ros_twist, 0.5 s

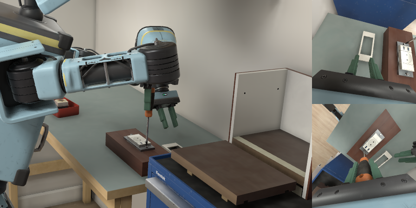R 428 -51 209, 1 0 -100, 39 92 0, 33. L 561 77 85, 11 -63 -77, -98 -18 0, 30. Base. Camera -88 -1563 728, 32 90 -31, 95 -32 5

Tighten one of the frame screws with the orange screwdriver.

right_twist: {linear: {x: 0.001, y: -0.003, z: -0.009}, angular: {x: 0.00, y: 0.01, z: 1.95}}
right_gripper: {position: 0.000}
left_twist: {linear: {x: 0.000, y: 0.000, z: 0.000}, angular: {x: 0.00, y: 0.00, z: 0.00}}
left_gripper: {position: 0.030}
cmd_vel: {linear: {x: 0.000, y: 0.000}, angular: {z: 0.000}}
